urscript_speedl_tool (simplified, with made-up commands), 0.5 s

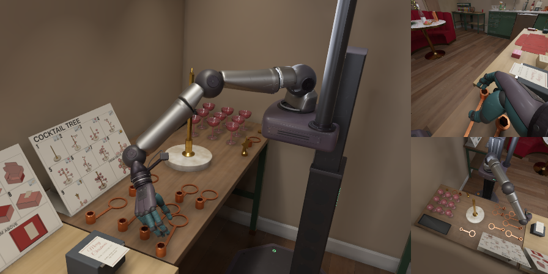R -79 696 897, 57 82 -6, -11 0 -99, 62, tips 15 8 124, 24 85 125, 6 85 125, -10 40 66, -22 40 60. Base. Camera 775, 2 41 91, 100 -6 0

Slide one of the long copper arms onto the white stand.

speedl(in_tool([-0.021, 0.063, 0.003, -0.10, 0.00, 0.14]), a=5)
rq_move(77)
set_thumb([0.000, 0.000, 0.000])
set_index([0.000, 0.000, 0.000])
set_middle([0.000, 0.000, 0.000])
set_ring([0.000, 0.000, 0.000])
set_little([0.000, 0.000, 0.000])
set_base([0.000, 0.000, 0.000])
